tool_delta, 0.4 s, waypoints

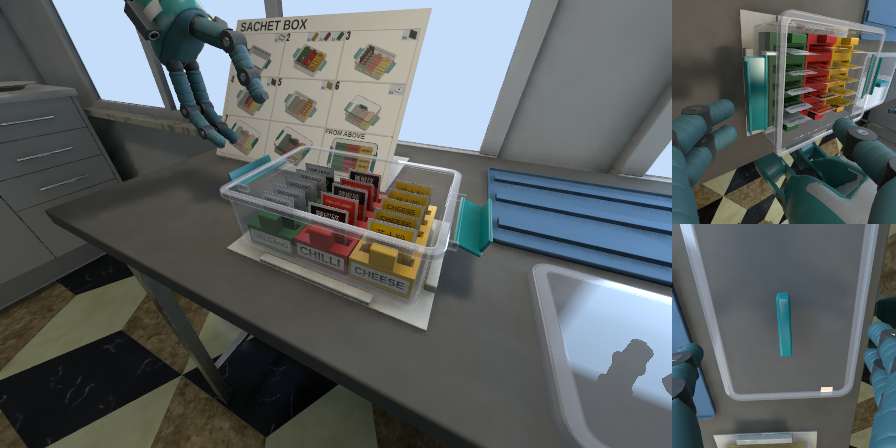R 295 123 69, 0 100 0, -46 0 -89, 126, tips 0 -75 145, 12 73 147, -12 74 147. L -127 67 336, 55 79 -28, 70 -61 -36, 78, tips 0 48 146, 12 -47 147, -12 -47 147. Base. Head 15 35. Camera 209, 0 58 82, 100 0 0

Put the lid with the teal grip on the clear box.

R500500504t500502500i500498500m500498500 L500500500500500500501t500500500i500500500m500500500 E500499
